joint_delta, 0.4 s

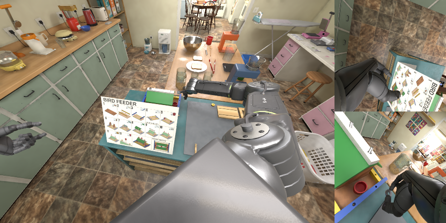R joints 42 71 -64 89 39 -48 67, 521 -481 111, 0 0 -100, 86 -51 0, 8, tips 15 25 90, 15 52 91, 6 38 54, -8 35 49, -18 35 44. L joints 117 66 -118 108 117 -59 135, 505 201 355, 22 -89 -40, 2 -41 91, 25, tips 13 -13 105, 13 -66 106, 6 -37 62, -8 -34 56, -18 -33 50. Torso joints 882. Base. Head -35 52. Camera 115 -44 685, 50 -35 -79, -57 -82 0

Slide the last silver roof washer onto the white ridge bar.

R575504490542536424481496t500502499i500497499m500499503r500500501l500499502 L501500500500500499500501t500500500i500500500m500500500r500500499l500500500 B500500500 E501500
